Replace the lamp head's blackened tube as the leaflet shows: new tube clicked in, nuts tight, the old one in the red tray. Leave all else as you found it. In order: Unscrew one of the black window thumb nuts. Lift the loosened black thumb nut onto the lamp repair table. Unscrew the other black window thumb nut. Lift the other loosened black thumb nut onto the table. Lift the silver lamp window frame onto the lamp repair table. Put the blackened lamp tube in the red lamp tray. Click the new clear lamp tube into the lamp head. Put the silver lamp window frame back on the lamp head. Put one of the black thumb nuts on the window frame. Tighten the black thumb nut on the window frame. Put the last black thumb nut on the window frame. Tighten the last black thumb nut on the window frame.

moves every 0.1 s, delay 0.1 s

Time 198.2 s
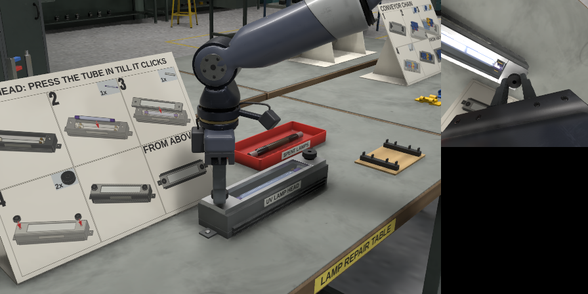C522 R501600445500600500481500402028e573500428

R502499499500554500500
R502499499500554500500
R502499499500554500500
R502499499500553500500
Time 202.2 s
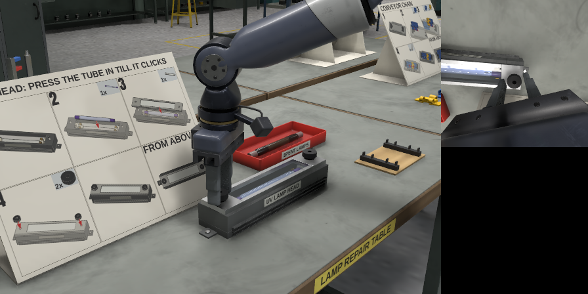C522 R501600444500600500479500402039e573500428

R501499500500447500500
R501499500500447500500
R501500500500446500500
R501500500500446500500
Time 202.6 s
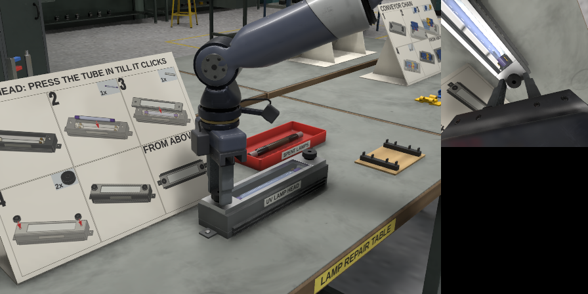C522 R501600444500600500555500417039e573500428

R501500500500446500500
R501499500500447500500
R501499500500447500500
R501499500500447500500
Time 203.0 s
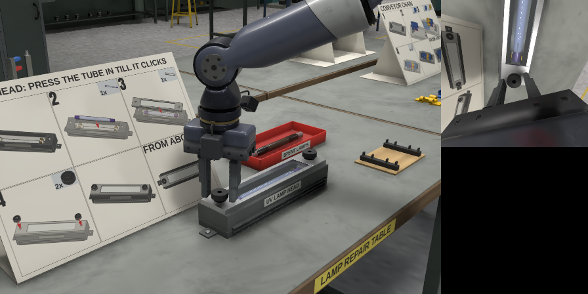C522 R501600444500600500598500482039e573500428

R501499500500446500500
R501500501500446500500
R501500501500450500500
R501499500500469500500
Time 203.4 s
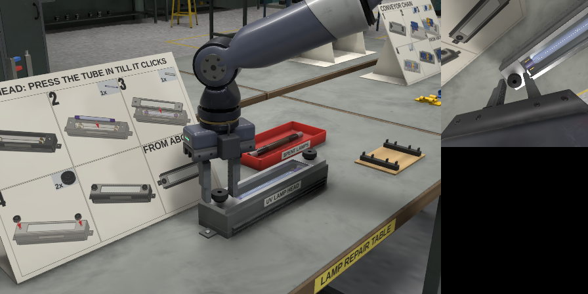C522 R501601444500600500582500557039e572500428

R501499500
hold
R501500500500500500461
hold
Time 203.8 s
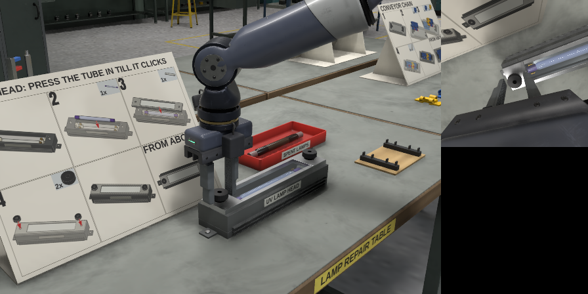C522 R501601444500600500576500565038e572500428

R501499500
hold
hold
hold
R501499500500508501500
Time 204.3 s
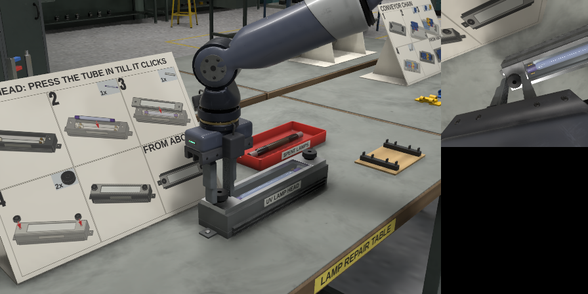C522 R501601444501600500576499565029e572500428

R501499500500519501500
R501499500500533500500
R501499500500546500500
R501499500500552501500
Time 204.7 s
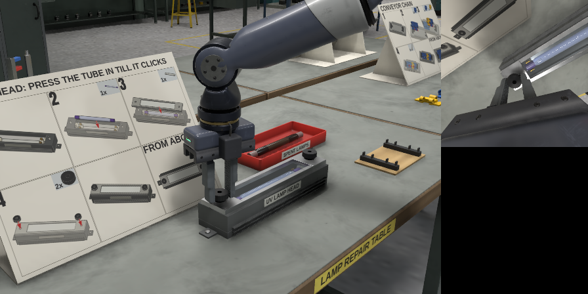C522 R501601444500600500595500533029e572500428

R501499500500553500500
R501499500500554500500
R501498500500554501500
R501498500500554500500
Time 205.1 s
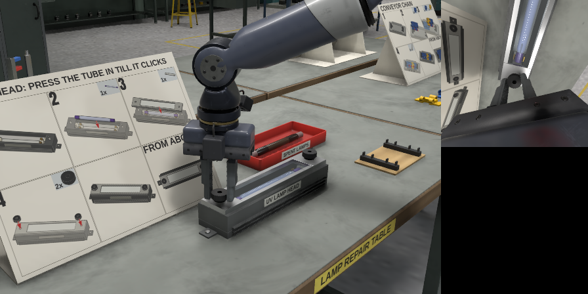C522 R501601444500600500589500455029e572500428

R502498500500554500500
R502498500500553500500
R502498500500553500500
R502498500500554500500
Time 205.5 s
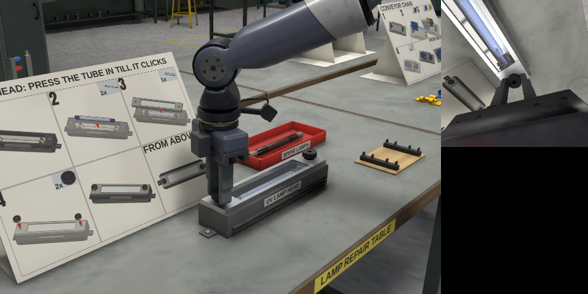C522 R501601444500600500530500405029e572500428

R502498500500554500500
R502498500500553500500
R502498500500554500500
R502498500500554500500
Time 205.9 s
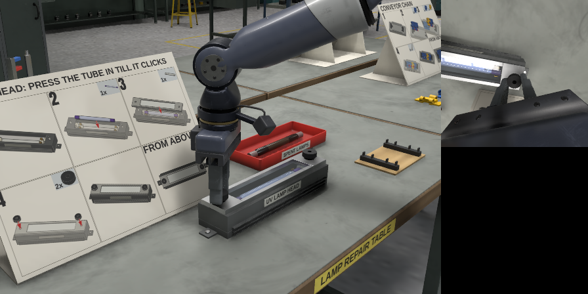C522 R501601445500600500452500412029e573500428

R502498500500554499500
R502498499500554499500
R502499499500554500500
R502499499500554500500
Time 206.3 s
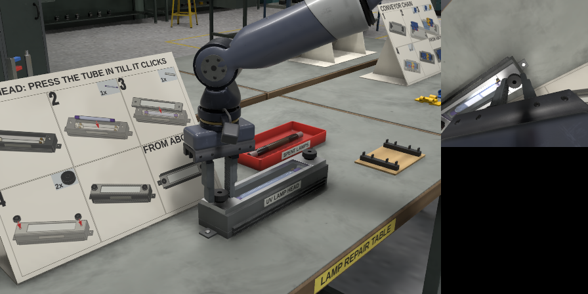C522 R501601445500600500404500474029e573500428

R502499499500553499500
R502498499500553499500
R501498499500554499500
R501498499500554500500
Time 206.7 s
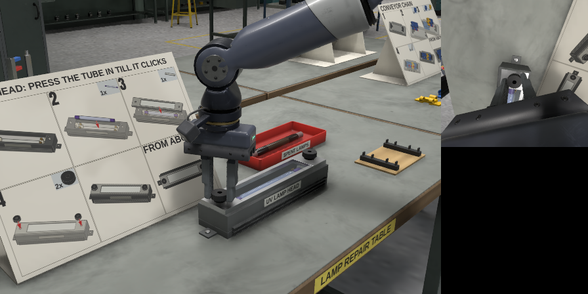C522 R501601445500600500414500551029e573500428

R501498499500553500500
R501498499500553500500
R501498499500550500500
R501498500500531500500
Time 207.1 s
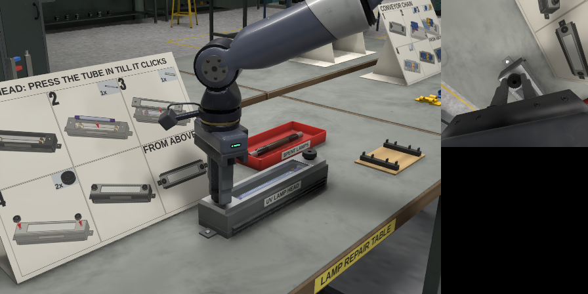C522 R501601444500600500476500597029e573500428

R501498500500511500500
hold
hold
hold
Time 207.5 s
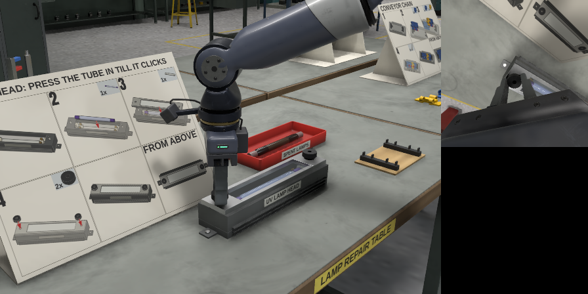C522 R501601444500600500494500600029e573500428

hold
R501497500
hold
hold
R501497500500500500515
R501497500500500500511
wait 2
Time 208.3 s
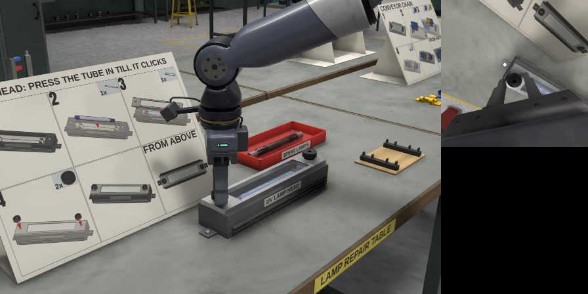C522 R501600444500600500494500600040e573500428

R501500500500496500500
R501500500500488500500
R501500500500475500500
R501499500500460500500
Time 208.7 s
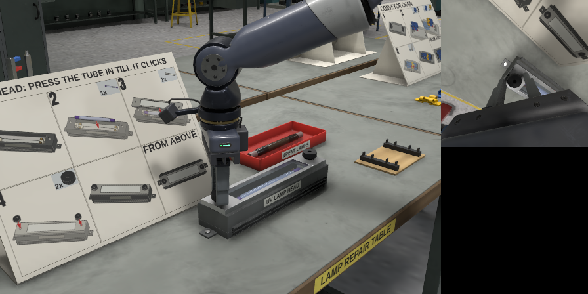C522 R501600444500600500475500597040e573500428

R501499500499450500500
R501499500499446500500
R501499501500446500500
R501500500500446500500
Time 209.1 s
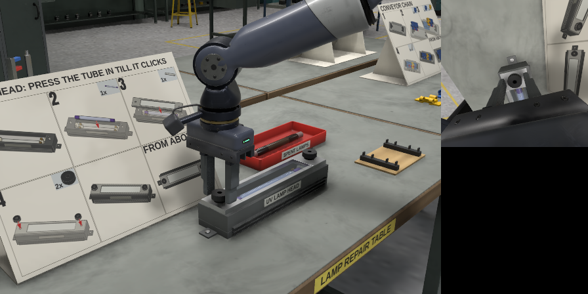C522 R501600444500600500415500552040e573500428

R501500500500447500500
R501500500500447500500
R501499500500447500500
R501499500500446500500
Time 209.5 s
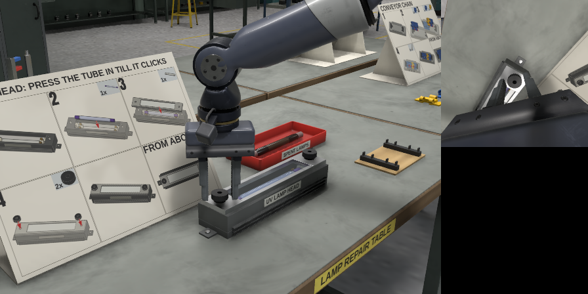C522 R501601444500600500403500475040e572500428

R501499500500446500500
R501499500500446500500
R501498500500447500500
R501499501500446500500
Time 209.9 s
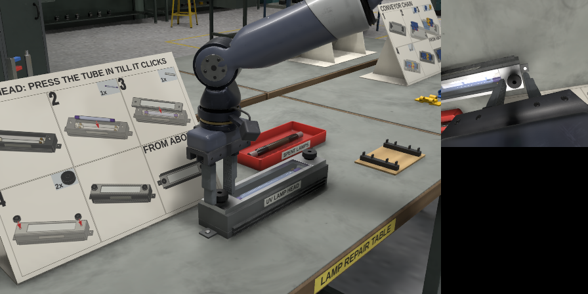C522 R501600444500600500451500413040e573500428

R501500501500446500500
R501500500500447500500
R501499500500447500500
R501499500500446500500
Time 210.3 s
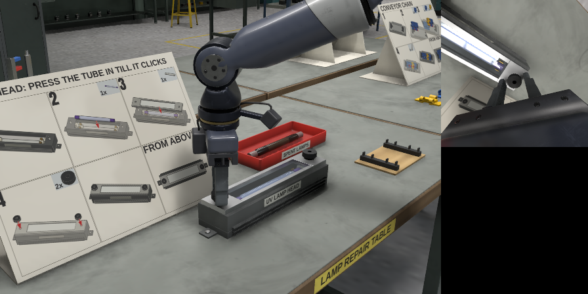C522 R501600444500600500529500404040e573500428

R501499500500447500500
R501499500500446500500
R501499500500446500500
R501499500500447500500
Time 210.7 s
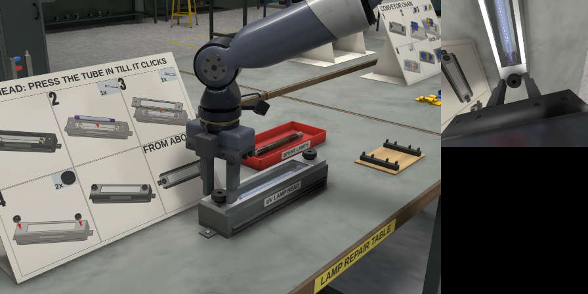C522 R501600444500600500589500454040e573500428

R501499500500447500500
R501499500500447500500
R501499500500447500500
R501500500500446500500
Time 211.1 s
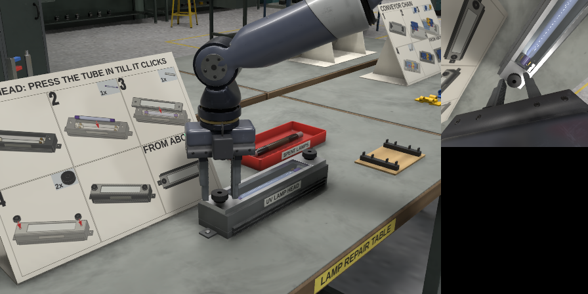C522 R501600444500600500595500531040e573500428

R501500500500458500500
R501499500500479500500
hold
hold
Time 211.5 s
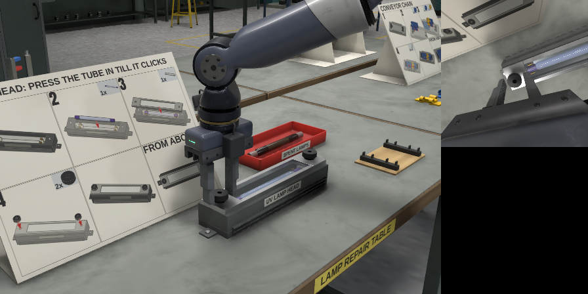C522 R501600444500600500576500565040e573500428

R501499501500501500460
hold
hold
hold
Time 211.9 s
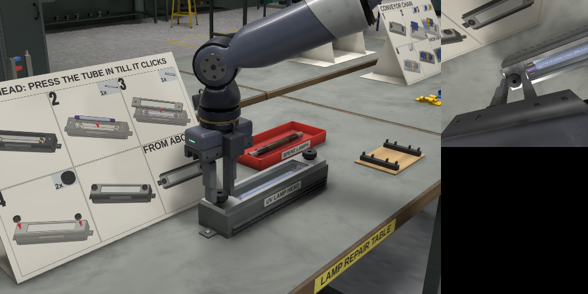C522 R501600444500600500576500565029e573500428

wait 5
R501500500
R501501500
hold
hold
R501502500500508500500
R501502500500518501500
R501502500500533501500
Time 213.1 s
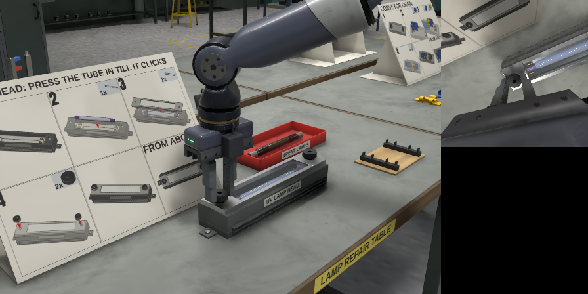C522 R501600444500600500584500554029e573500428

R501502500500547500500
R502502500500553500500
R502502500500554500500
R502502500500554500500
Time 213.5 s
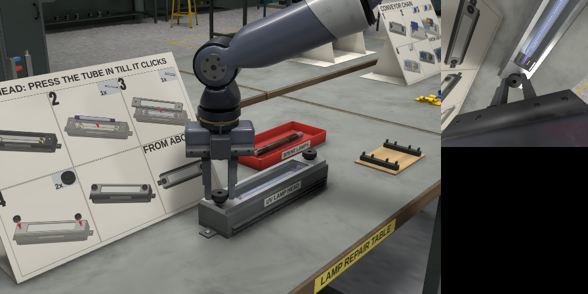C522 R501600444500600500599500484029e573500428

R502502500500555500500
R502502500500555500500
R502502500500554500500
R502502500500554500500
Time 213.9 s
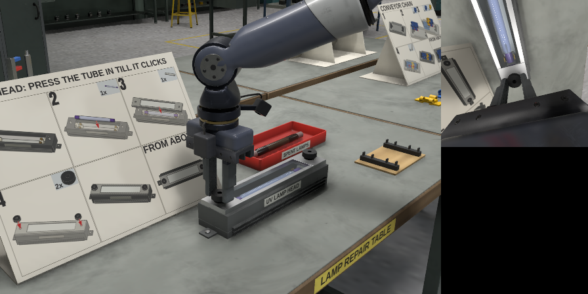C522 R501600444500600500557500418029e572500428

R502502500500554500500
R502502500500555500500
R502502500500555500500
R502502500500554500500
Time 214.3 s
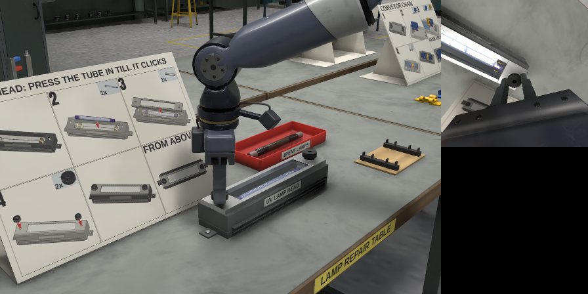C522 R501600445500600500481500402029e572500428

R502502500500555500500
R502502500500554500500
R502501500500554500500
R502501500500554500500
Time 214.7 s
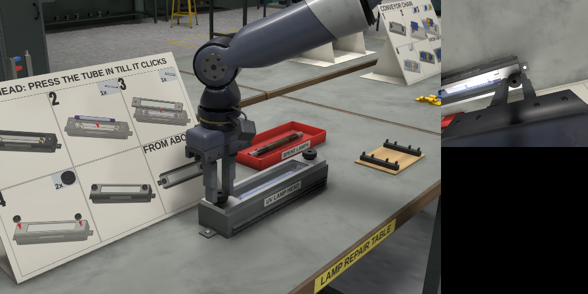C522 R501600445500600500416500445029e573500428

R502501499500554500500
R502501499500554500500
R502501499500555500500
R502501499500554500500
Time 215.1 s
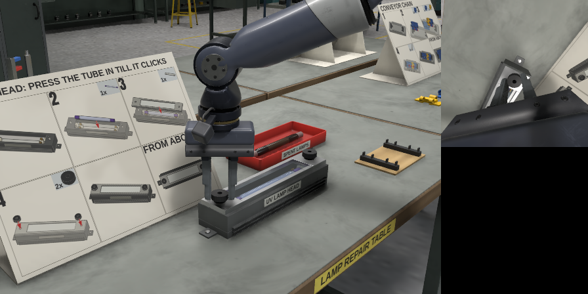C522 R501600445500600500403500523029e573500428

R501501499500554500500
R501501499500554500500
R501501499500554500500
R501501499500555500500
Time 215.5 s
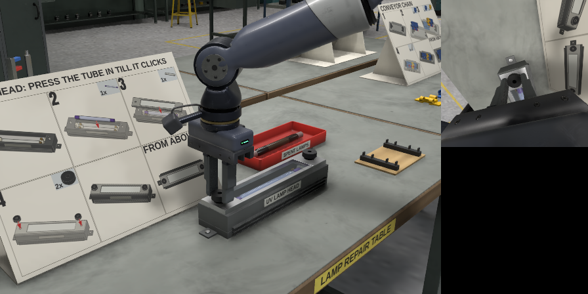C522 R501601444500600500448500585029e573500428

R501501499500551500500
R501501499500532500500
R501501500500512500500
hold
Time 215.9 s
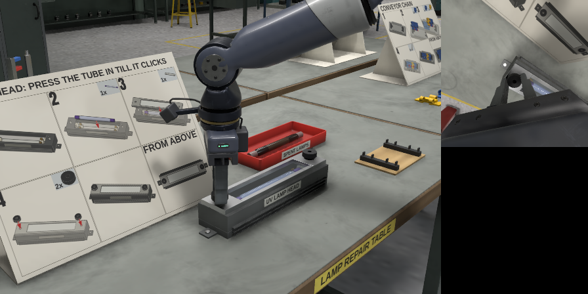C522 R501601444500600500494500600029e573500428

hold
R501501499500501500515
R501501499500501500510
hold
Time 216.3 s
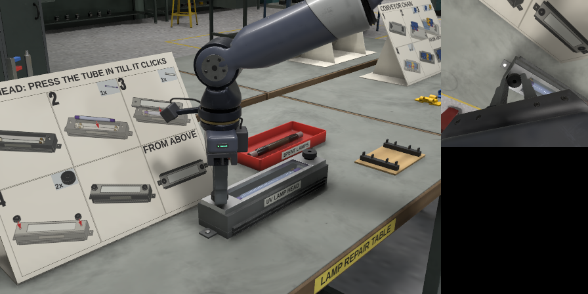C522 R501601444500600500495500600038e573500428

hold
R501499501500495500500
R501499501500488500500
R501499501500475500500
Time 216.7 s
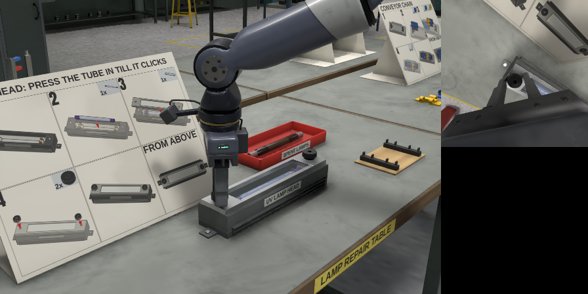C522 R501601444500600500486500599039e572500428

R501499500500460500500
R501499500500450500500
R501499500500447500500
R501499500500446500500
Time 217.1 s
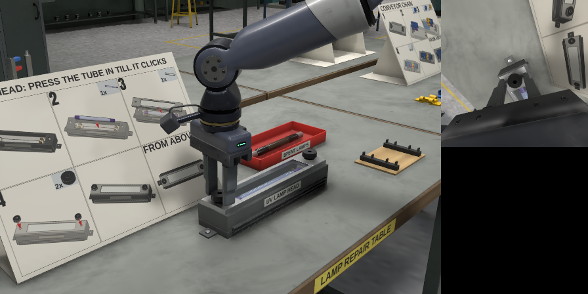C522 R501601444500600500427500568039e573500428

R501500500500446500500
R501500500500447500500
R501499500499446500500
R501499500499446500500
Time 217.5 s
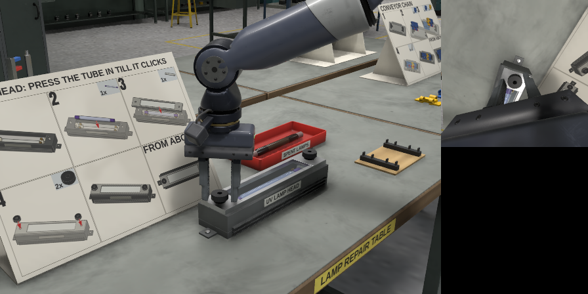C522 R501601444500600500400500495039e573500428

R501500501500446500500
R501500501500447500500
R501499500500447500500
R501499500500446500500
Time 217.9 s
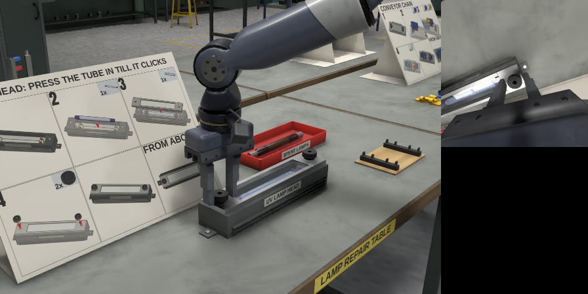C522 R501601444500600500434500425039e572500428

R501499500500446500500
R501499500500446500500
R501499500500447500500
R501499500500446500500
